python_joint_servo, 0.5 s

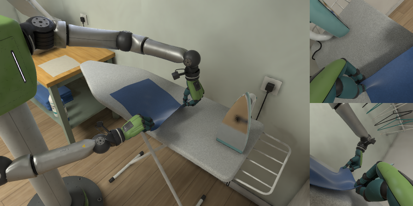R joints 37 -3 -63 68 -34 6 66, 534 293 926, 36 74 -57, 25 51 82, 0, tips 15 43 124, 24 50 126, 6 47 125, -10 43 56, -22 42 51. L joints 67 53 -61 56 74 -81 -13, 594 498 936, -44 11 -89, -87 19 46, 0, tips 12 -42 125, 22 -52 126, 7 -50 127, -10 -43 56, -22 -42 51. Camera 916 -253 1590, -43 65 -63, 83 55 0
right.servo_j([0.654, -0.060, -1.108, 1.190, -0.600, 0.105, 1.151])
right.gripper.move(0.000)
right.move_thumb(0.015, 0.043, 0.124)
right.move_index(0.024, 0.050, 0.126)
right.move_middle(0.006, 0.047, 0.125)
right.move_ring(-0.010, 0.043, 0.056)
right.move_little(-0.022, 0.042, 0.051)
left.servo_j([1.168, 0.916, -1.069, 0.980, 1.297, -1.409, -0.220])
left.gripper.move(0.000)
left.move_thumb(0.012, -0.042, 0.125)
left.move_index(0.022, -0.052, 0.126)
left.move_middle(0.007, -0.050, 0.127)
left.move_ring(-0.010, -0.043, 0.056)
left.move_little(-0.022, -0.042, 0.051)

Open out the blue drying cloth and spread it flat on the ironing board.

right.servo_j([0.699, -0.080, -1.061, 1.019, -0.439, 0.235, 1.004])
right.move_thumb(0.019, 0.074, 0.108)
right.move_index(0.018, 0.032, 0.117)
right.move_middle(0.005, 0.034, 0.116)
left.servo_j([1.205, 0.740, -1.082, 0.728, 1.259, -1.363, -0.294])
left.move_thumb(0.019, -0.074, 0.108)
left.move_index(0.019, -0.034, 0.118)
left.move_middle(0.004, -0.032, 0.116)
left.move_little(-0.021, -0.041, 0.051)
